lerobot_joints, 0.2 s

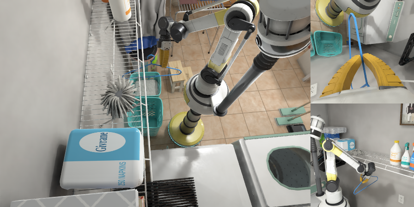R joints 44 1 131 31 109 -51, 323 -107 1440, 11 58 -81, -25 80 54, 4. Torso joints 505. Camera 416 554 2339, -2 -41 -91, -100 9 -2
{"j1.pos": 43.9, "j2.pos": 0.9, "j3.pos": 130.7, "j4.pos": 31.0, "j5.pos": 108.8, "j6.pos": -51.4, "grip.pos": 4, "t1.pos": 505.0}

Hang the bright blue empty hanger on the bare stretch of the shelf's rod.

{"j1.pos": 44.6, "j2.pos": -3.0, "j3.pos": 121.3, "j4.pos": 30.2, "j5.pos": 109.1, "j6.pos": -52.2, "grip.pos": 0, "t1.pos": 505.0}
